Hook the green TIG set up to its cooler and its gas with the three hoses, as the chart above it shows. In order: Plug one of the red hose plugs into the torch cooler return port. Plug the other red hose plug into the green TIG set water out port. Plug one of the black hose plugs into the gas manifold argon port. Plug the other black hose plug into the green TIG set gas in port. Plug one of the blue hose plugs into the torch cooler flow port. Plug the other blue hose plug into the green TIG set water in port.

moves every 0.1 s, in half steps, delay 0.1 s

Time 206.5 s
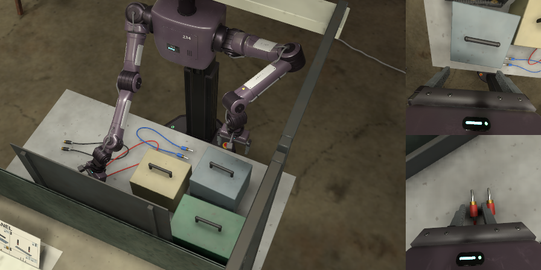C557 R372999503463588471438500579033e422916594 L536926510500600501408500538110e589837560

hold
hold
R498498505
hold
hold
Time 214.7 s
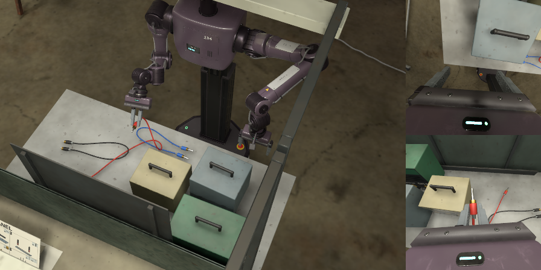C557 R436932542485571431402500522016e464942647 L564926508501600501408500539110e619837557

B482557499
B482558499
B482558499
B482557499
B482555499
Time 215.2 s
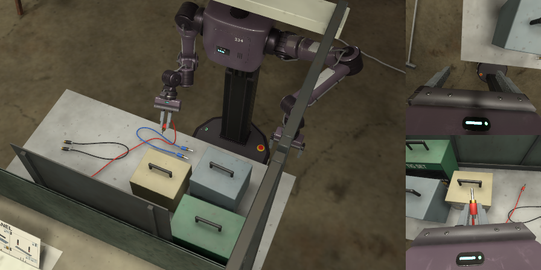C557 R469932539484571431402500522016e497942644 L597926504500600501408500539110e652837553

B483552499
B485548499
B487543500
B488537500
B490531500
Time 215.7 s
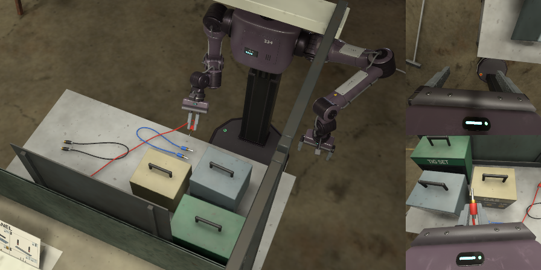C557 R497932537484571431403500522016e525942642 L624926502500600501408500539110e678837550

B492524499
B495517499
B497509500
hold
hold
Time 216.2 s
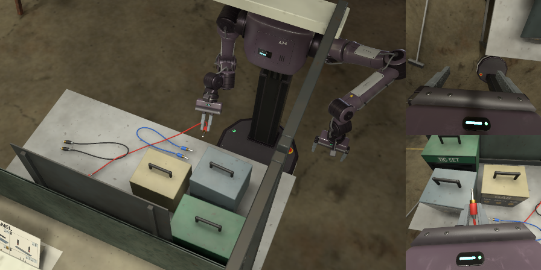C557 R507932536484571431403500522016e533942641 L635926501500600501408500539110e686836550

hold
hold
hold
hold
hold
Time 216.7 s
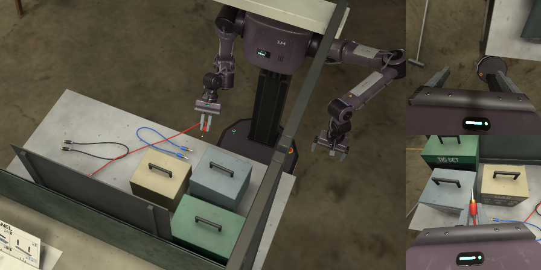C557 R506932536484571431403500523016e532942642 L634926501500600501408500539110e687837550

hold
hold
hold
hold
hold
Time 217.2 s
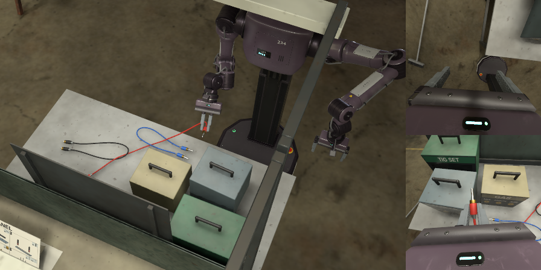C557 R506932536484571431403500522016e532942641 L634926501500600501408500539110e687837550

hold
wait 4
R510490498497498499500
R524480491494496500500
R537470484490494502500
R544462481487492500500
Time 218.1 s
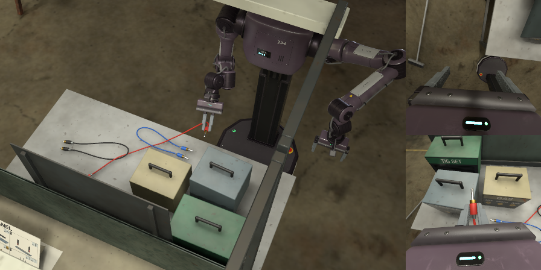C557 R510930534485569429402500521016e530942641 L634926501500600501408500539110e687837550

R550456479485490501500
R552456480485490501500
R553456482485490501500
R553456482487490500500
R553454482487492500500
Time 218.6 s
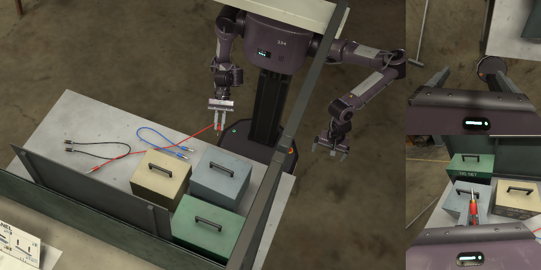C557 R524919528491559420401501512016e525942636 L634926501500600501408500539110e687837550

R549454484485492501500
R547452482485490501500
R551452481487490500500
R551454481487490500500
R548454484485490501500
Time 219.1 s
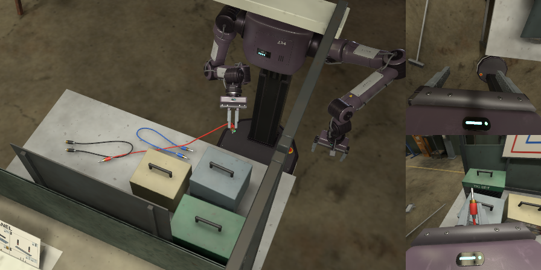C557 R538907522497549413400500503016e519939626 L634926501500600501408500539110e687837550

R548452484485490501500e535498468
R549452484487492500500
R549450484487492499500
R548450486485492499500
R549450488487494499500
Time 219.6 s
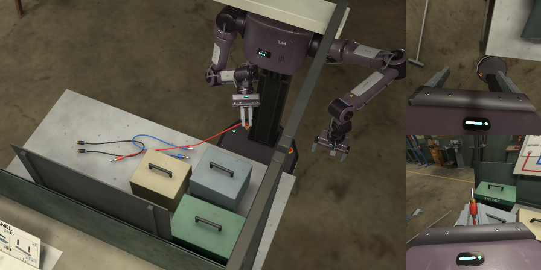C557 R551894516505537407400500495016e524937616 L634926501500600501408500539110e687837550

R546452487487496500500
R536462487489496500500
R524474491493498498500
R512486498
R503494503498500501500
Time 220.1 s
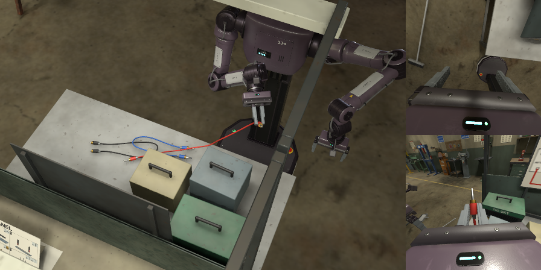C557 R561885512508528404400500492016e524934607 L634926501500600501408500539110e687837550

hold
hold
hold
hold
R491484504496502500500
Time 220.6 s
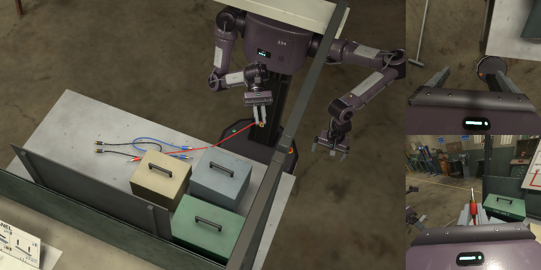C557 R561885512508528404400499492016e524934608 L634926501500600501408500539110e687837550

R484466504491504499500
R479450506489506500500
R474438505485506501500e482476464
R472432504484506502500
R474430505483508500500
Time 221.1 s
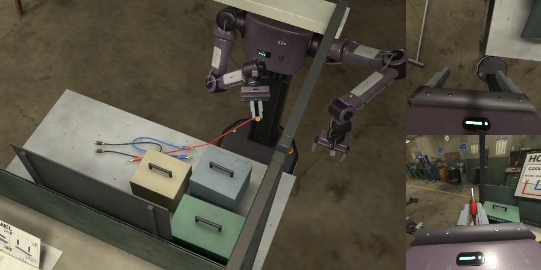C557 R555871512503517402400498496016e520929601 L634926501500600501408500539110e687837550

R477428507485508499500
R477430507485508501500
R477430507484508502500e493472471
R477432507483508500500
R475432507483508500500
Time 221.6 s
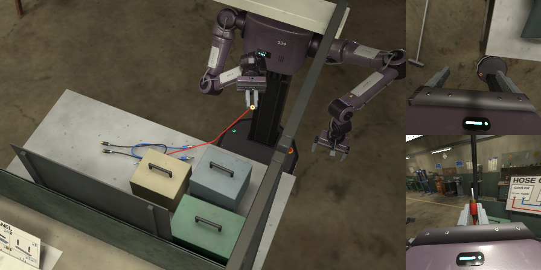C557 R548853512496502400400498504016e514919591 L634926501500600501408500539110e687837550

R472430506483508500500
R472430506485508499500
R473430508485508501500
R475432507484508502500
R475432507483508500500
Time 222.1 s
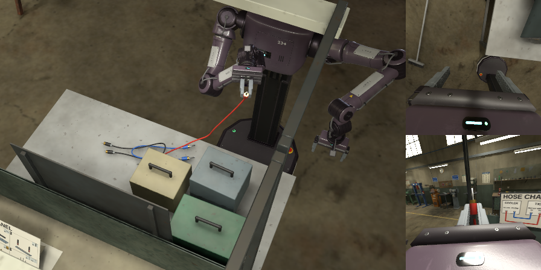C557 R541834512488487401401498512016e514913585 L634926501500600501408500539110e687837550

R478430508483506500500
R478432510484506502500
R480446510487506500500
R486464507491504499500
R491480505
